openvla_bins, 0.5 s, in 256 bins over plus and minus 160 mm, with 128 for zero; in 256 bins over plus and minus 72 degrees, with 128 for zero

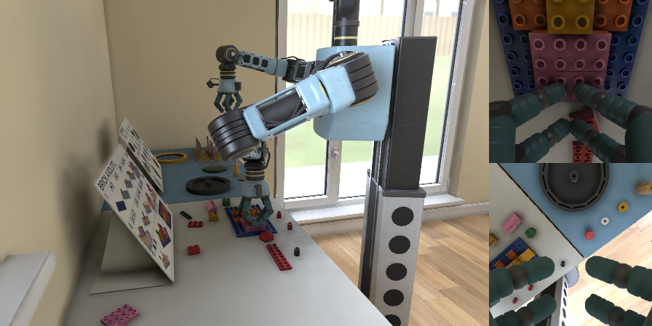R -60 -187 1395, 1 96 27, 43 -25 87, 22, tips 19 -19 109, 19 19 109, -19 20 109, -19 -20 109. L 37 180 1112, 3 99 16, 97 -7 21, 7, tips 18 11 128, 19 -12 128, -19 -7 127, -19 6 128. Base. Camera 511, -1 -96 -27

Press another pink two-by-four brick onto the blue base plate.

127 128 128 128 128 128 50 128 128 128 128 128 128 128 128 128 128 128 128 126 108 123 128 128 128 14 128 131 130 128 124 130 128 123 130 128 132 130 128 128 128
